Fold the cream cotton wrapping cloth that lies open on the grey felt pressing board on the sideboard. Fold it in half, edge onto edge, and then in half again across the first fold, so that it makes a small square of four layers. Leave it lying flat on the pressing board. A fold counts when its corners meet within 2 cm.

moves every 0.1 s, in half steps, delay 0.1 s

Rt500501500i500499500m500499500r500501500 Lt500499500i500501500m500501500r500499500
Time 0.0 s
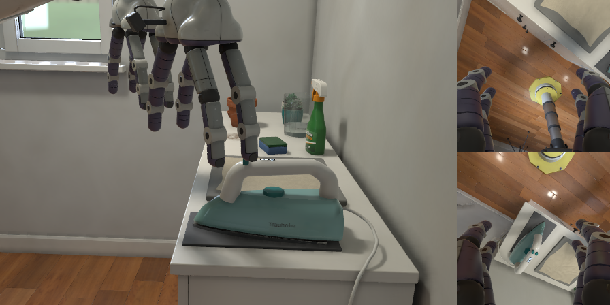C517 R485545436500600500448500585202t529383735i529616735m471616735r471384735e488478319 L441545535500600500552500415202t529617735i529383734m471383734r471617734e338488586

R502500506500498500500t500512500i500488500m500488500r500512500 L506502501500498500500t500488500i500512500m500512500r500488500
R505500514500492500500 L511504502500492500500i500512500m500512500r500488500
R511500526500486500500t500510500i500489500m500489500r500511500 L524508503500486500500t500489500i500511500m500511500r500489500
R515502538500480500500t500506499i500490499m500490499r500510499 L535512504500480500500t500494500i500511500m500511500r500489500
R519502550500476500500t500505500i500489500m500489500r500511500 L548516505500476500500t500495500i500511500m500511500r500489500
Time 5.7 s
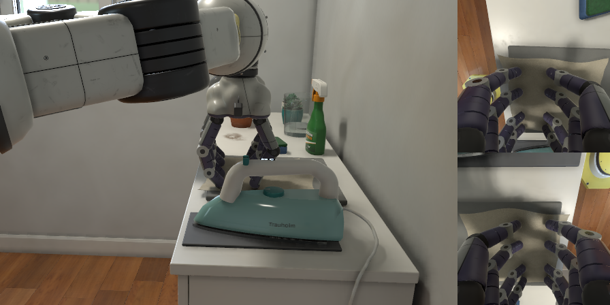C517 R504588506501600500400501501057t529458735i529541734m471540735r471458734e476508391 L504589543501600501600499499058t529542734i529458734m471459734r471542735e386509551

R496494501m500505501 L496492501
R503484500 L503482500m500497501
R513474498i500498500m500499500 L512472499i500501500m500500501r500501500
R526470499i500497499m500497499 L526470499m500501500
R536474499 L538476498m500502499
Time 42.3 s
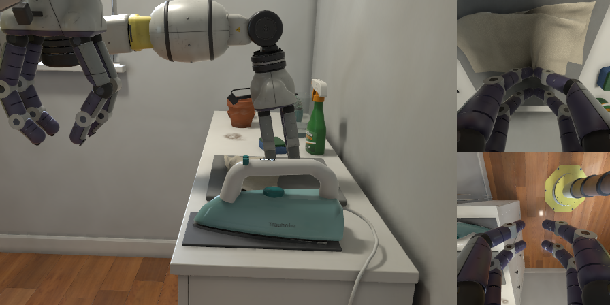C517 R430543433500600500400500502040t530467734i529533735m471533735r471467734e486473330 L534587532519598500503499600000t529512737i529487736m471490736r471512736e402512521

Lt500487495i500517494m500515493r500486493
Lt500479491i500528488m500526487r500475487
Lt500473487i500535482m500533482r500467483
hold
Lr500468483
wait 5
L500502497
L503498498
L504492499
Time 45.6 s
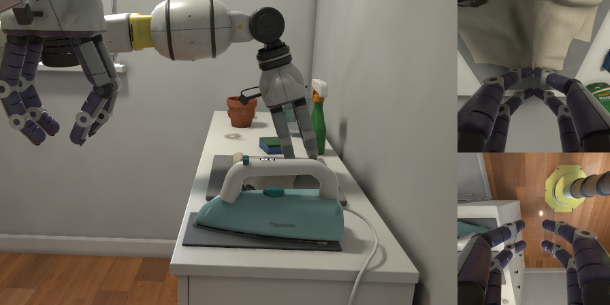C517 R430543433500600500400500502040t530467734i529533735m471533735r471467734e486473330 L547582531532595500502500600000t529511736i529487736m471491735r471511735e403512518

L530498503498500484500t500479490i500528487m500525487r500475488
L530498503498500484500t500477489i500531485m500528486r500472486
L531500505500500483500t500475488i500534483m500531484r500470484
L531500505499500481500t500474487i500535482m500532483r500468483
L530500503497500482500
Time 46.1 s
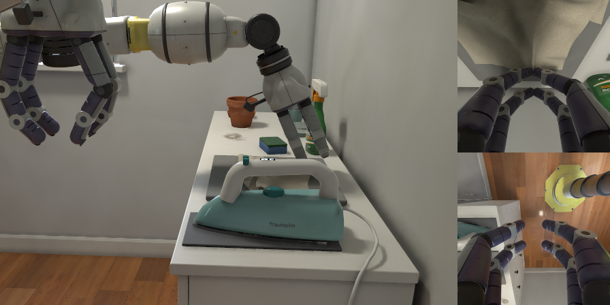C517 R430543433500600500400500502040t530467734i529533735m471533735r471467734e486473330 L554582532544590500502499600000t529510736i529487736m471491735r471510735e400513525

L529500506498502484500
L527500503498502484500
L520500503498500487500
L512500503499500491500
L507500503501500494500t500476488i500532484m500529485r500471485
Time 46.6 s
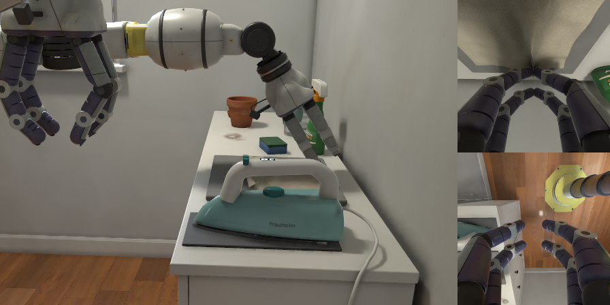C517 R430543433500600500400500502040t530467734i529533735m471533735r471467734e486473330 L561582533554584499502500600000t529510736i529487736m471491735r471510735e398515531

Lt500479490i500529486m500526487r500474488
Lt500484493i500522491m500518492r500482492
L501500502499500498500t500486494i500519492m500516493r500485493
hold
hold
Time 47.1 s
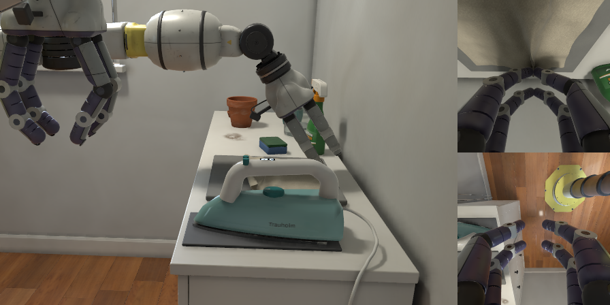C517 R430543433500600500400500502040t530467734i529533735m471533735r471467734e486473330 L562582533556583499502500600000t529511736i529487736m471491735r471511735e397516533

L500504500
Lt500488494i500516493m500513494r500487494
L497498500t500502497i500502497m500498498r500501498
L496486501t500523499i500480499m500479499r500522500
L491472501t500532499i500468500m500470500r500527500
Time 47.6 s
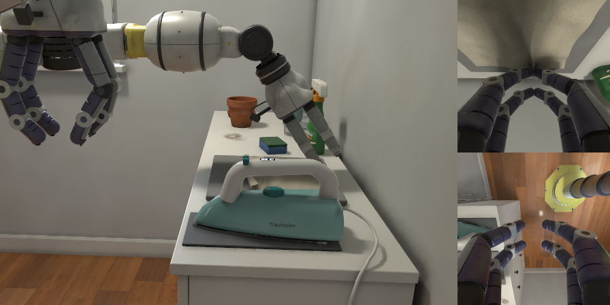C517 R430543433500600500400500502040t530467734i529533735m471533735r471467734e486473330 L562582533556583499502500600000t529513735i529487734m471490734r471512734e397516534

L486466500500500503500t500542500i500454500m500461501r500537501
L478474496500500507500t500538500i500458500m500454501r500545500
L469484491499502513500t500529500i500469500m500464500
L460490489498502518500i500484500
L452490488499500523500
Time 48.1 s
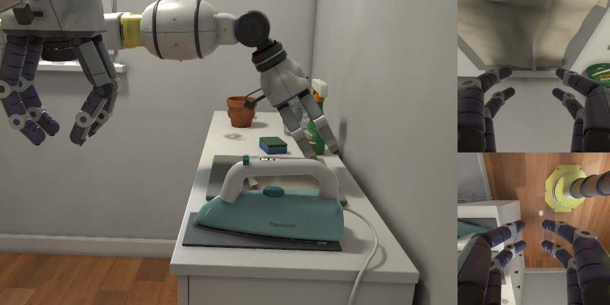C517 R430543433500600500400500502040t530467734i529533735m471533735r471467734e486473330 L556575532552586499502500600111t529569735i529431735m471433735r471567735e395511536

L448492486501500526500
L447496484501500526500
L446502487500500527500
L447510491500500527500
L449512490501502529500
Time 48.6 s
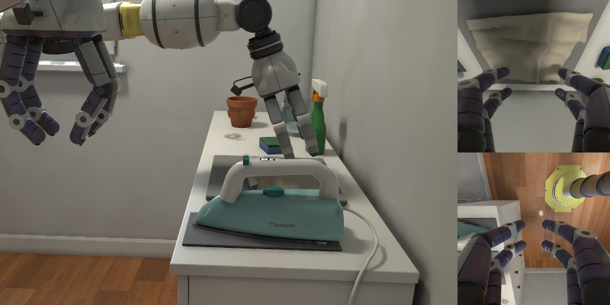C517 R430543433500600500400500502040t530467734i529533735m471533735r471467734e486473330 L542575529534594499502500600117t529572735i529429735m471428735r471571734e395506534

L447514488501502529500
L449516487501500529500
L448518493503498528500
L457516491501500526500
L464512494501500526500
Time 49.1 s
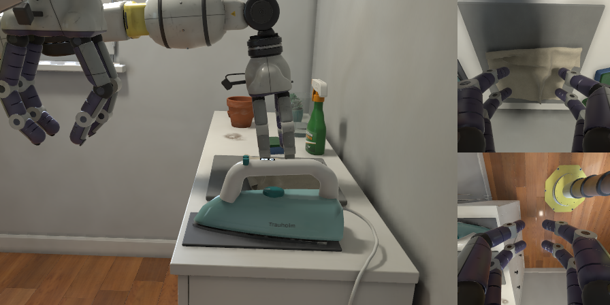C517 R430543433500600500400500502040t530467734i529533735m471533735r471467734e486473330 L528579527513599500502500600117t529572735i529429735m471428735r471571734e399506525

L475510493501500519500e546522359
L483508490504500512500e531524379
L489500498e518516426
Le507506465
hold
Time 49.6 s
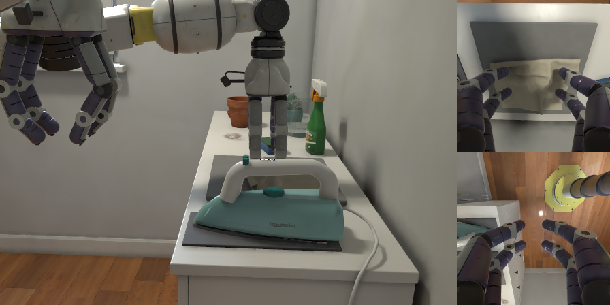C517 R430543433500600500400500502040t530467734i529533735m471533735r471467734e486473330 L523580526503600499502501600117t529572735i529429735m471428735r471571734e407511501

hold
hold
hold
hold
L500512500e489494557
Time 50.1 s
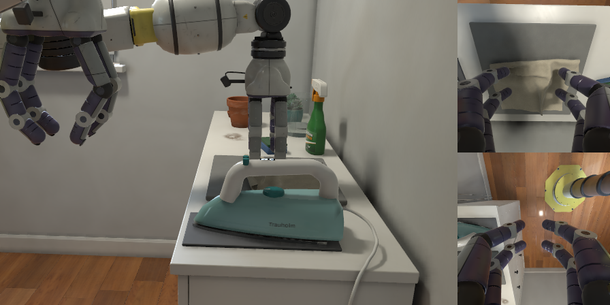C517 R430543433500600500400500502040t530467734i529533735m471533735r471467734e486473330 L523580526502600500502500600117t529572735i529429735m471428735r471571734e407511499

L500524500e484496580
L498530501
L502528496
L500524497
L500520503
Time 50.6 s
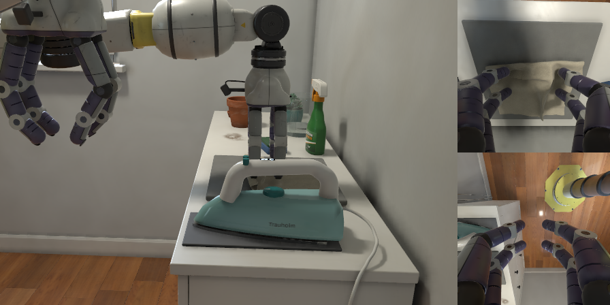C517 R430543433500600500400500502040t530467734i529533735m471533735r471467734e486473330 L523586525501600501502499600117t529572735i529429735m471428735r471571734e405511511

L500514503
L500510500
L499506498
L496504501i500499500
L488504501
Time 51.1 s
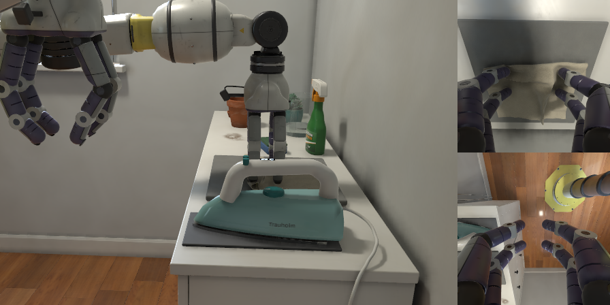C517 R430543433500600500400500502040t530467734i529533735m471533735r471467734e486473330 L522589526502600500502500600117t529572735i529429735m471428735r471571734e404513514

L481504501
L474504501i500499500
L470504502
L465504503
L462504502
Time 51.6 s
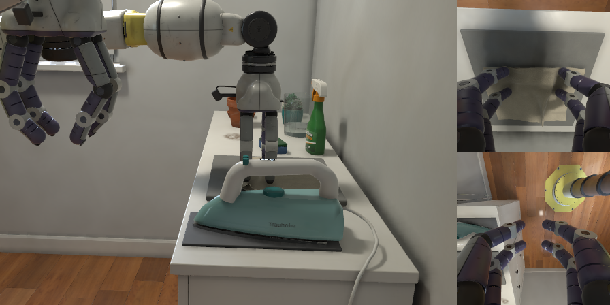C517 R430543433500600500400500502040t530467734i529533735m471533735r471467734e486473330 L517589526502600501502499600118t529572735i529428734m471428735r471571734e398509529

L462504502
L462504502
L465504503i500500501
L465504503
L464504501
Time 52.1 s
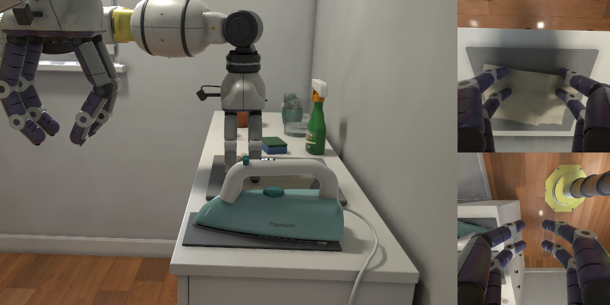C517 R430543433500600500400500502040t530467734i529533735m471533735r471467734e486473330 L508589526503600501502499600118t529572735i529428734m471428735r471571734e390507544

L464504501
L465504503
L470504502
L477504502
L484504502i500501501
